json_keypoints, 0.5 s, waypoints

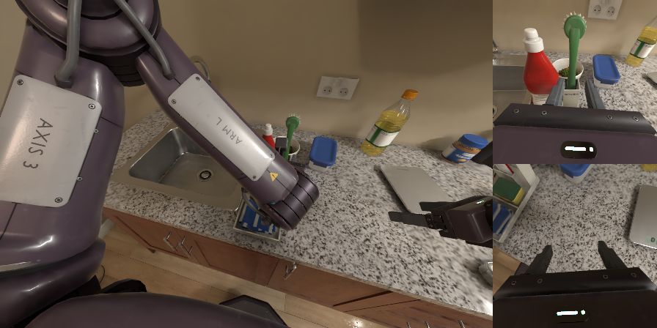R 407 -293 167, 49 29 -82, 51 -86 0, 81. L 521 -1 165, 94 -10 -32, -11 -99 0, 36. Base. Head 15 45. Camera 132 18 505, 68 18 -71, 26 -97 0
{"right": {"points": [348.2, -327.6, 265.7, 381.6, -249.2, 167.2, 433.0, -336.6, 167.3]}, "left": {"points": [407.6, 11.6, 202.9, 517.6, -28.8, 164.6, 523.7, 27.2, 164.6]}, "base": [0.0, 0.0, 0.000], "head": [0.262, 0.785]}

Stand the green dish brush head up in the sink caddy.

{"right": {"points": [348.6, -327.5, 265.7, 382.0, -249.2, 167.1, 433.4, -336.7, 167.2]}, "left": {"points": [383.2, 16.3, 234.6, 481.7, -31.8, 173.4, 489.8, 41.1, 173.1]}, "base": [0.0, 0.1, 0.000]}
